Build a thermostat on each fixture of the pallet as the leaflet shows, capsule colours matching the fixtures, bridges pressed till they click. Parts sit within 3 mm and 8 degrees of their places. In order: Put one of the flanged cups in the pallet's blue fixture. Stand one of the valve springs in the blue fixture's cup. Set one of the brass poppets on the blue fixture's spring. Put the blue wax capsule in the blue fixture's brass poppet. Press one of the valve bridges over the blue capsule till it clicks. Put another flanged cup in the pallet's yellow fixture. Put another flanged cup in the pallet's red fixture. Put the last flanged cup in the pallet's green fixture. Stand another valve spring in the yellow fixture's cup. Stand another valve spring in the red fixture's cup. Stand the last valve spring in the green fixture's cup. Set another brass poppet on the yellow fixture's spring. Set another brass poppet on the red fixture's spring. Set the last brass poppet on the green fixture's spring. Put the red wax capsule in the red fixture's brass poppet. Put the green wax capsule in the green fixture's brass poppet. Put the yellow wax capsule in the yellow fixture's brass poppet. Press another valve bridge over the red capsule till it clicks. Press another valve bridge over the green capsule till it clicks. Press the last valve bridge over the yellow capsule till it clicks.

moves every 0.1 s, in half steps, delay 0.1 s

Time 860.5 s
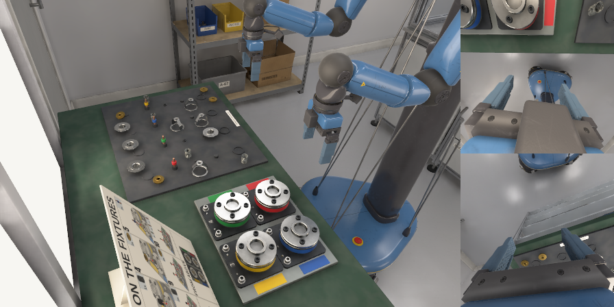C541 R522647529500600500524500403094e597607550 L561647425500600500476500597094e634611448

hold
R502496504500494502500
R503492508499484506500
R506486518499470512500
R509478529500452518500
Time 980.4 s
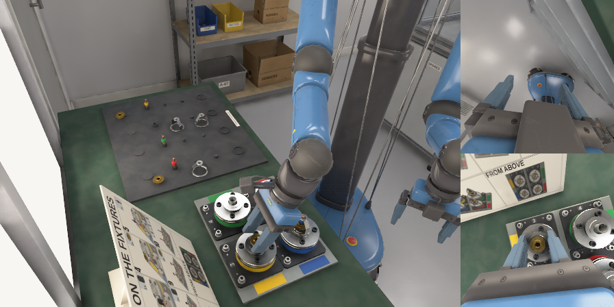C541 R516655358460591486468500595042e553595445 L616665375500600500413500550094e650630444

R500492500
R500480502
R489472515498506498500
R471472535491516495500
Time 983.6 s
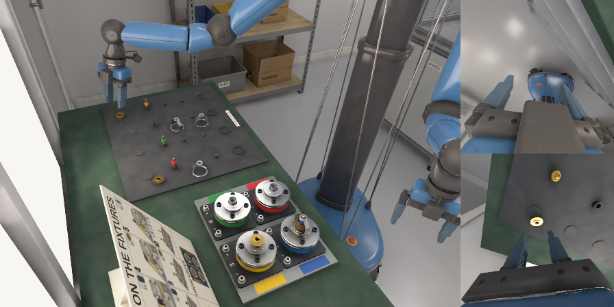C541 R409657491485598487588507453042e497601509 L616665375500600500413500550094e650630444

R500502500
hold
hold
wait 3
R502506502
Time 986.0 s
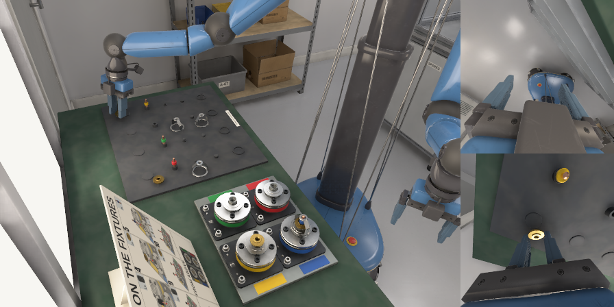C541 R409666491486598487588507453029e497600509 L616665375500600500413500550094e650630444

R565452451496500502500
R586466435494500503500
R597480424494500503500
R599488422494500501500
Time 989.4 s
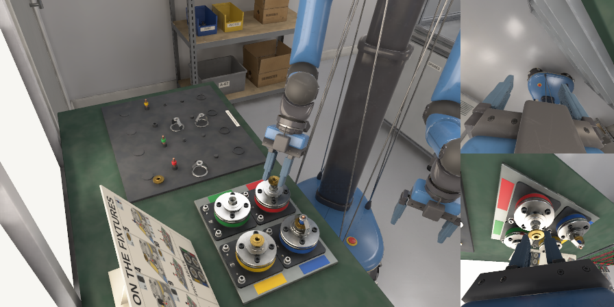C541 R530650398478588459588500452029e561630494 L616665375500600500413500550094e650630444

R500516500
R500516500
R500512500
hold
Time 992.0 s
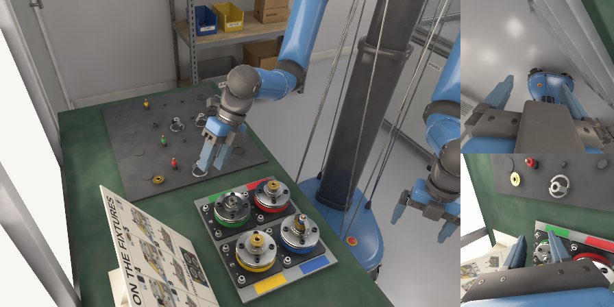C541 R489649408466590472563544564044e549626488 L616665375500600500413500550094e650630444

R410512523539430526500
R410512523538430522500
R410512525540428522500
R414516523540432520500
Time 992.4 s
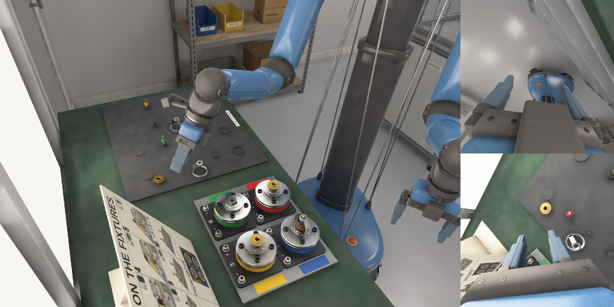C541 R468652414462590480511526596044e540623485 L616665375500600500413500550094e650630444

R422520520536438515500
R441520516527454511500
R469518509515474507500
R488514503506488503500
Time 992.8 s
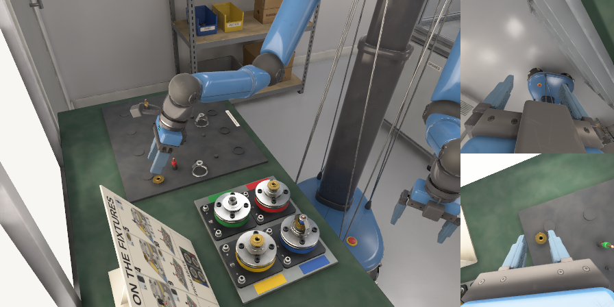C541 R453656418460591486469502595044e532618482 L616665375500600500413500550094e650630444

R498506500
hold
hold
hold
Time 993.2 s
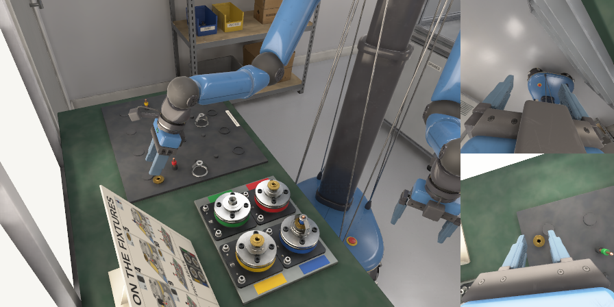C541 R452658418460590486466500594044e531618482 L616665375500600500413500550094e650630444

hold
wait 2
R500506500
R500514498
R500526500
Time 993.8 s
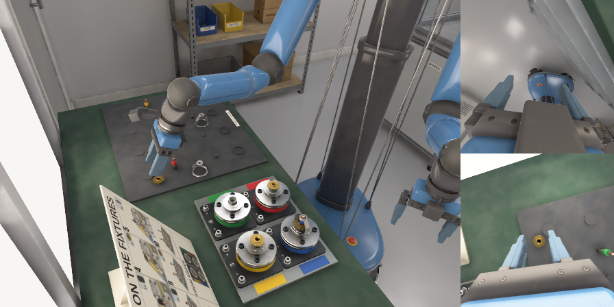C541 R452659418460590486466500594044e531618482 L616665375500600500413500550094e650630444

R500532500
R500536500
R502534500
R502528502
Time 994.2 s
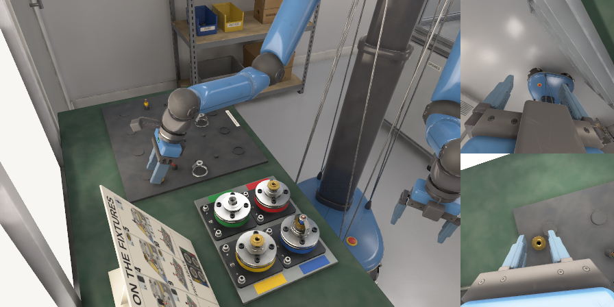C541 R452666417460591486467500594044e531618482 L616665375500600500413500550094e650630444

R500518502500500500460
R500508500500500500460
R500502500500500500460
R500498500500500500461
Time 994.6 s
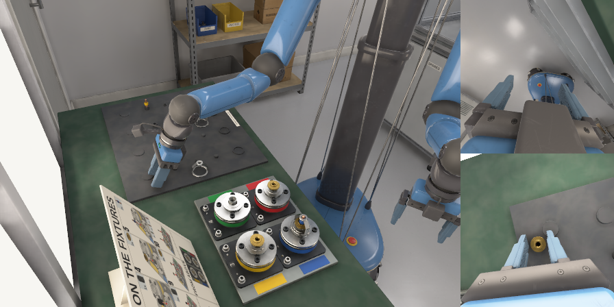C541 R452670417460591486466500594032e532618483 L616665375500600500413500550094e650630444

hold
hold
hold
R502486500
R504472500
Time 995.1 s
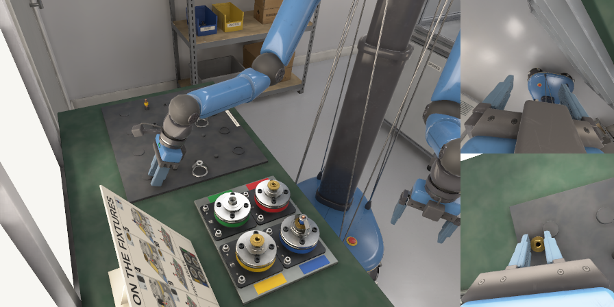C541 R452669417460591486467500594029e532618483 L616665375500600500413500550094e650630444

R512454495
R523440488
R546444473500498500500
R566460461
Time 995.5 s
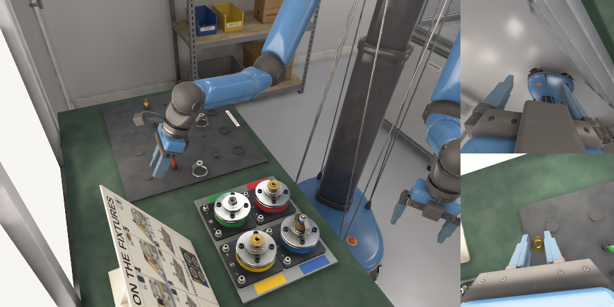C541 R456658415460590485466500594029e533619482 L616665375500600500413500550094e650630444

R583472449502498500500
R595476442
R599478442500496500500
R599480442
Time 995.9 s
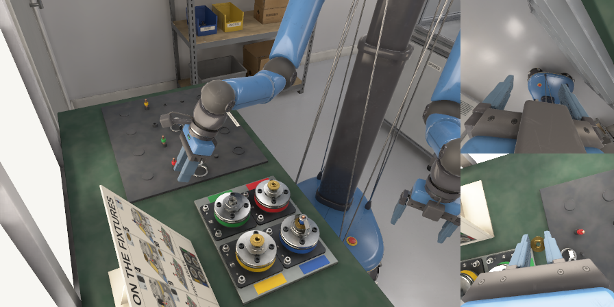C541 R475652404460590485465499594029e540619478 L616665375500600500413500550094e650630444

R597482444500498498500
R591482447500496498500
R576488454
R559496466500498500500
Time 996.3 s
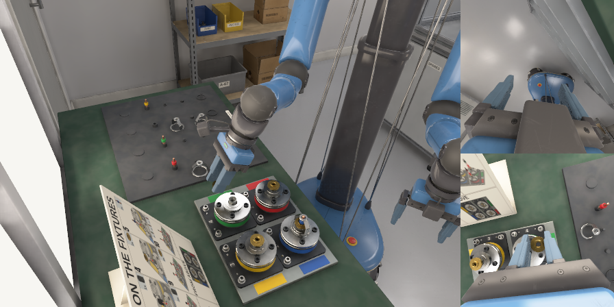C541 R496648392461591484462500593029e547619473 L616665375500600500413500550094e650630444

R536504480
R515508490
R504506498
R500502500
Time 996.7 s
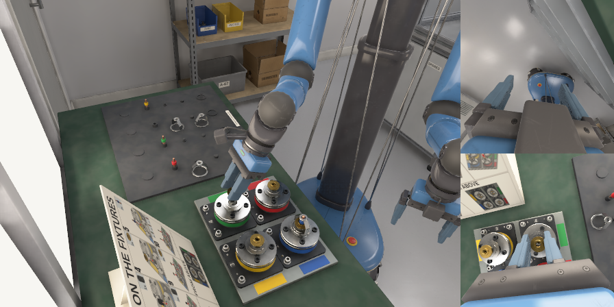C541 R503649388461591484462500592029e551618470 L616665375500600500413500550094e650630444

hold
R500500500
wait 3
R498504500
R498510500
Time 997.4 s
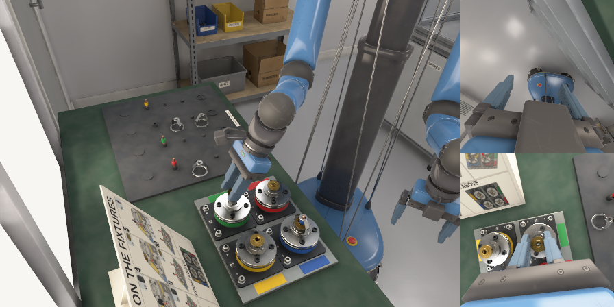C541 R503650388461591484462500592029e551618470 L616665375500600500413500550094e650630444

R500514500
R500518500
R500516500
R500512500
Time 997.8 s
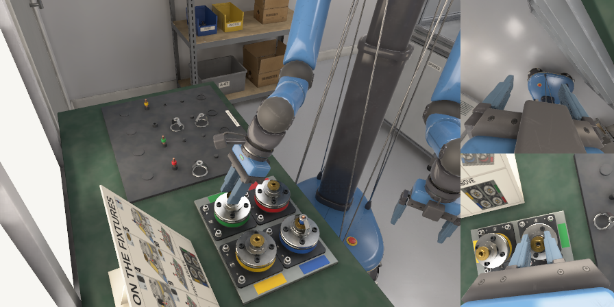C541 R503653387461591484462500592029e551618471 L616665375500600500413500550094e650630444

hold
hold
hold
R500500502500500500512
hold
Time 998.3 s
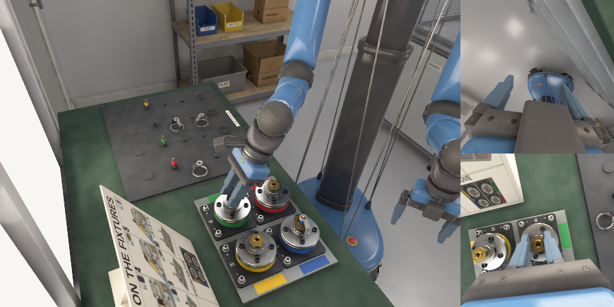C541 R503654387461591484462500592029e551618471 L616665375500600500413500550094e650630444

hold
hold
hold
hold
R500492500
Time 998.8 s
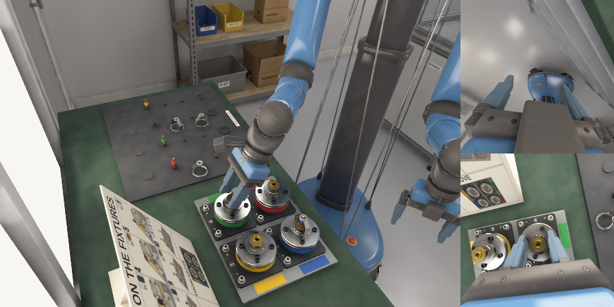C541 R503654387461591484462500592041e551618471 L616665375500600500413500550094e650630444

R498478502
R489470513500500500485
R471470531500498500500
R449480553
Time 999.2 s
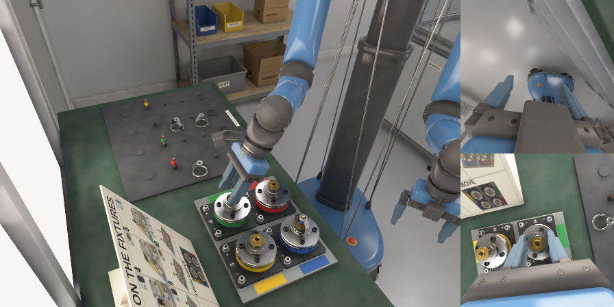C541 R502651389461591484462500592041e550618471 L616665375500600500413500550094e650630444

R429494575500498500500
R416506589500496500500
R415514591500496500500
R415516591500496500500
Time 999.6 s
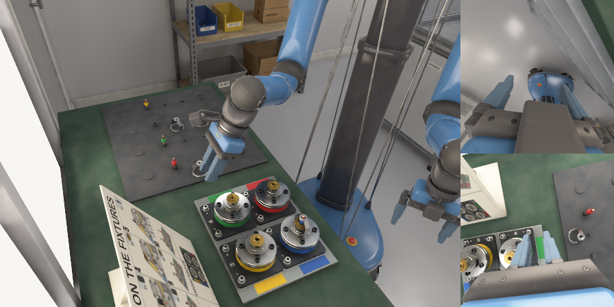C541 R487649404461591483459500591026e546622480 L616665375500600500413500550094e650630444

R414518589500496500500
R424520580
R438524566500498502500
R456524547
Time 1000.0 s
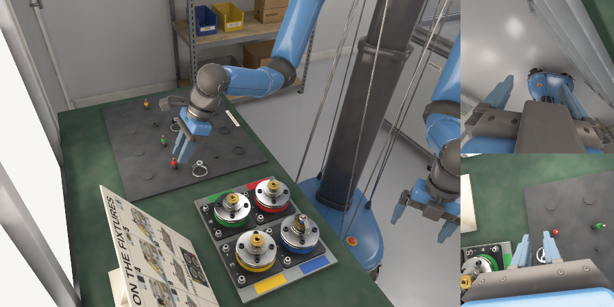C541 R468653423462591481457500590026e542625490 L616665375500600500413500550094e650630444

R479520526
R493514509502500500500
hold
R500500500
